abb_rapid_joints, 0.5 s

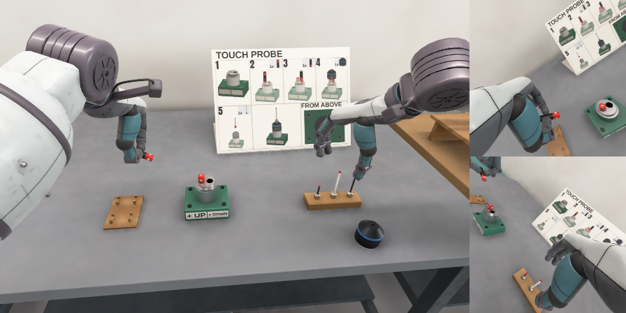R joints 74 60 -57 127 -137 79 -122, 641 -222 974, 0 0 -100, 100 5 0, 77, tips 22 9 153, 34 107 155, 9 107 154. L joints 83 42 -55 95 56 -73 22, 824 176 997, -3 1 -100, -93 37 3, 0, tips 24 -42 133, 27 -70 136, 9 -55 81. Torso joints 480. Camera 298 224 1343, 72 -38 -58, -46 -89 1
T_ROB_R: MoveAbsJ [73.8,59.9,-56.6,127.1,-137.2,79.2,-122.2], vmax, fine, tool0;
T_ROB_R: g_MoveTo 77.3;
T_ROB_R: Set_thumb [21.5,9.3,153.3];
T_ROB_R: Set_index [33.8,106.9,154.6];
T_ROB_R: Set_middle [9.1,107.1,154.3];
T_ROB_L: MoveAbsJ [83.3,41.7,-54.6,95.1,55.8,-72.8,22.2], vmax, fine, tool0;
T_ROB_L: g_MoveTo 0.0;
T_ROB_L: Set_thumb [24.2,-42.3,133.1];
T_ROB_L: Set_index [27.1,-70.0,135.5];
T_ROB_L: Set_middle [9.0,-55.4,80.7];
Set_torso [479.7];

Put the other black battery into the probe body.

T_ROB_R: MoveAbsJ [73.8,59.9,-56.6,127.0,-137.2,79.2,-122.2], vmax, fine, tool0;
T_ROB_R: Set_thumb [21.7,9.2,153.3];
T_ROB_R: Set_index [33.8,107.2,154.6];
T_ROB_R: Set_middle [9.1,107.3,154.4];
T_ROB_L: MoveAbsJ [87.6,35.3,-67.5,106.0,28.4,-88.1,29.3], vmax, fine, tool0;
T_ROB_L: Set_thumb [24.9,-45.8,131.9];
T_ROB_L: Set_index [28.0,-66.7,133.4];
T_ROB_L: Set_middle [9.0,-54.9,81.2];
